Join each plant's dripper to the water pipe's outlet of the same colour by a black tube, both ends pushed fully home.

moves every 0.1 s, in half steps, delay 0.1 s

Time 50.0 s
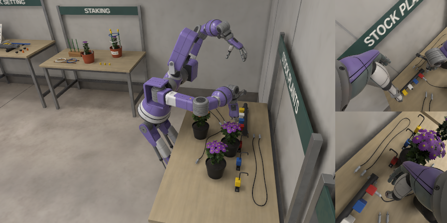C533 R603760629521587544495546411027t515526624i523568625m507568625r490540566e536707583 L605675677500600500413500549096t515512623i521394624m504394625r487393622e554651753

R480420459479482488500
R475422451483482493500
R468428443488482500500
R464434438491482504500
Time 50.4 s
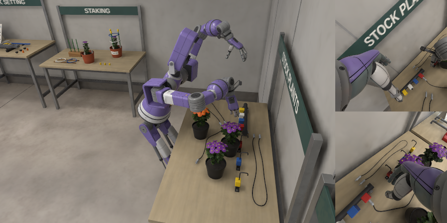C533 R597743618521591535510534406027t515526624i523568625m507568625r490540566e529697577 L605675677500600500413500549096t515512623i521394624m504394625r487393622e554651754

R461442430493482508500
R461456430496484511500
R468470443498488512500
R477482464500492509500
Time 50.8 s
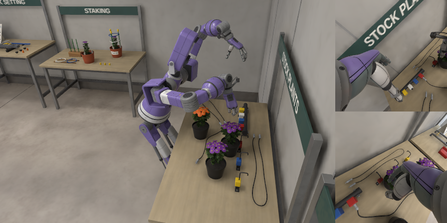C533 R589733604511593534518532407027t515526624i523568625m507568625r490540566e519692569 L605675677500600500413500549096t515512623i521394624m504394625r487393622e554651754

R487492483499496506500
hold
hold
hold
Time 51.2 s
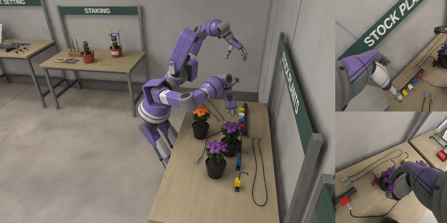C533 R587732602508594534519532407027t515526624i523568625m507568625r490540566e517692568 L605675677500600500413500549096t515512623i521394624m504394625r487393622e554651754

hold
B500499501
B500496503
B500493505
B499490508
B499487510
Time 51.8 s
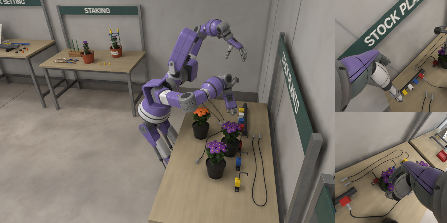C533 R587732602508594534520532407027t515526624i523568625m507568625r490540566e518692567 L604675677500600500412500548096t515512623i521394624m504394625r487393622e552651752

B499484513
B499481514
B499478516
B499476518
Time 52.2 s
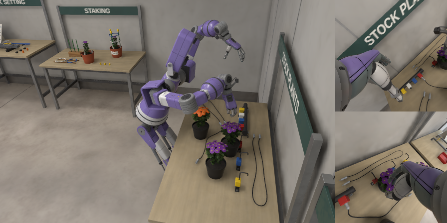C533 R586732600506594534524532408027t515526624i523568625m507568625r490540566e518692562 L600675675500600500410500544096t515512623i521394624m504394625r487393622e545651748

B499474521
B499472523
B499469524
B499467525
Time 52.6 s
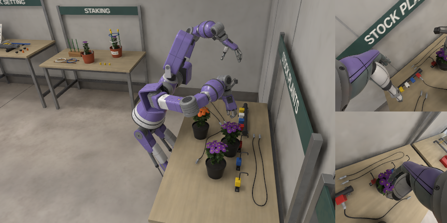C533 R585732597505594534528532409027t515526624i523568625m507568625r490540566e519692556 L595675673500600500408500540096t515512623i521394624m504394625r487393622e537651744

B499466526
B499464528
B499462529
B499462529
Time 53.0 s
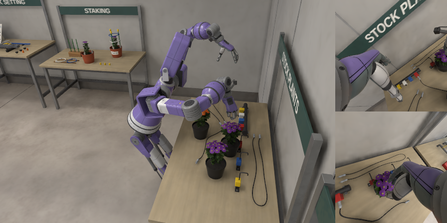C533 R584732592501594535536532412027t515526624i523568625m507568625r490540566e522692544 L587675668500600500405500531096t515512623i521394624m504394625r487393622e521651733

B499460531
B499461530
B498460531
B498460531
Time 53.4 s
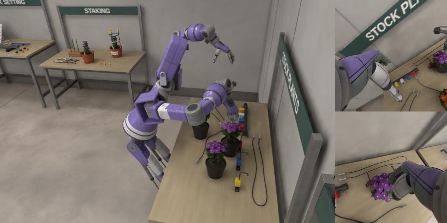C533 R583732586498594535544532416027t515526624i523568625m507568625r490540566e526692533 L580675663500600500403500522096t515512623i521394624m504394625r487393622e508651721

B499460531
B499460531
B499460531
B499461530
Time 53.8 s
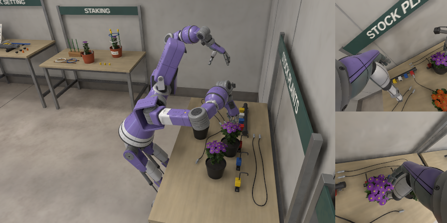C533 R583732582496594534551532420027t515526624i523568625m507568625r490540566e530692526 L573675658500600500401500515096t515512623i521394624m504394625r487393622e498651712

B499462529
B499462529
B499465527
B499466527
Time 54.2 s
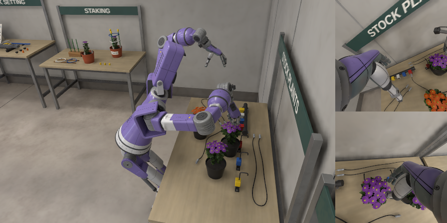C533 R583732576492594534558532425027t515526624i523568625m507568625r490540566e536692514 L566675651500600500400500505096t515512623i521394624m504394625r487393622e485651695

B498468525
B498470523
B499473521
B499474520
